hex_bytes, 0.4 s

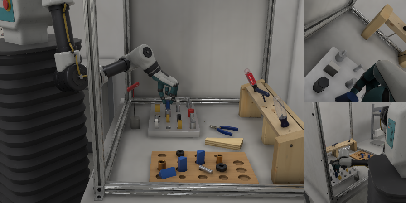R 63 464 1388, 0 100 0, 100 0 -1, 4, tips 16 33 125, 16 59 126, 6 45 65, -10 42 58, -21 41 53. Base. Camera 1315, 0 32 95, 100 1 0

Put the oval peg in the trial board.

7F97FF885800800800FFF800800800800800800800800800800800800800800800800800800
